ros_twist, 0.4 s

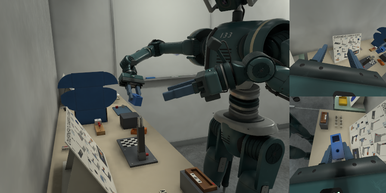R 419 -163 294, 4 73 -68, 96 17 24, 31. L 442 286 403, 81 -50 -30, -53 -85 0, 65. Base. Camera 677 827 526, -28 -93 -22, -95 30 -3

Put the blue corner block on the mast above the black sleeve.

right_twist: {linear: {x: -0.027, y: 0.044, z: -0.046}, angular: {x: 0.10, y: 0.52, z: -0.31}}
right_gripper: {position: 0.020}
left_twist: {linear: {x: 0.000, y: 0.000, z: 0.000}, angular: {x: 0.00, y: 0.00, z: 0.00}}
left_gripper: {position: 0.065}
cmd_vel: {linear: {x: 0.000, y: 0.000}, angular: {z: 0.000}}
